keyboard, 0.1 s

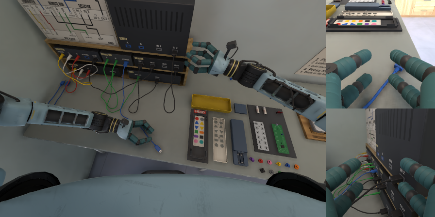R 106 334 424, -90 -5 44, 44 0 90, 49, tips 19 -33 131, 19 33 131, -19 33 131, -19 -33 131. L -62 570 189, 94 31 -17, -18 0 -98, 22, tips 19 19 131, 19 -19 131, -19 -20 131, -19 19 131. Base. Head 0 60. Camera 1415, 0 87 49, 100 0 0

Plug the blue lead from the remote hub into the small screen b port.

L> f3 s1
